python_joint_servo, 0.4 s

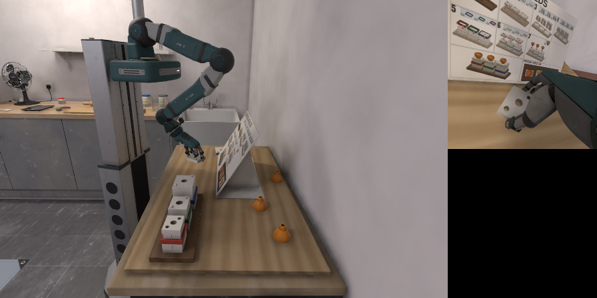R joints -1 101 133 -94 28, 257 32 84, 10 28 -95, 93 -36 0, 47, tips 15 4 125, 15 88 125, 6 45 63. Torso joints 985. Base. Camera 626 -952 528, -21 91 -36, 97 24 2
arm.servo_j([-0.014, 1.755, 2.318, -1.633, 0.482])
arm.gripper.move(0.047)
arm.move_thumb(0.015, 0.004, 0.125)
arm.move_index(0.015, 0.088, 0.125)
arm.move_middle(0.006, 0.045, 0.063)
torso.move(0.985)
base.move(0.000, 0.000, 0.000)

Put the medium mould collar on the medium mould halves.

arm.servo_j([0.304, 1.613, 2.385, -1.555, 0.474])
arm.gripper.move(0.032)
arm.move_thumb(0.015, 0.017, 0.125)
arm.move_index(0.016, 0.075, 0.125)
arm.move_middle(0.006, 0.045, 0.064)
